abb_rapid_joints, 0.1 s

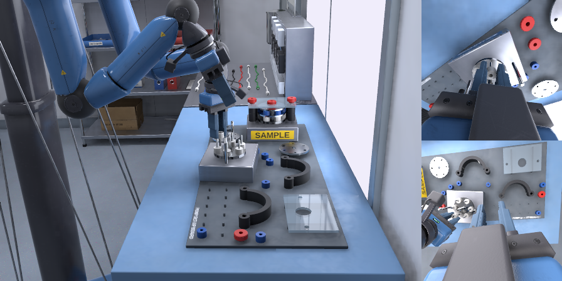R joints -4 0 132 0 -106 0, 471 -184 265, 43 4 -90, 9 -100 0, 27. L joints -33 11 93 0 -104 168, 432 -15 113, -1 0 -100, 71 71 -1, 21. Torso joints 831. Base. Camera 509 -1213 560, -8 93 -37, 100 6 -5
T_ROB_R: MoveAbsJ [-4.4,-0.4,132.2,0.4,-106.1,-0.5], vmax, fine, tool0;
T_ROB_R: g_MoveTo 27.5;
T_ROB_L: MoveAbsJ [-33.1,11.1,92.8,0.4,-104.4,168.3], vmax, fine, tool0;
T_ROB_L: g_MoveTo 20.7;
Set_torso [831.1];
Set_base [0.0,0.0,0.0];

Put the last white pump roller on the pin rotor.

T_ROB_L: MoveAbsJ [-33.1,10.5,89.4,0.4,-100.4,168.3], vmax, fine, tool0;
T_ROB_L: g_MoveTo 12.9;
Set_base [0.0,0.1,0.0];
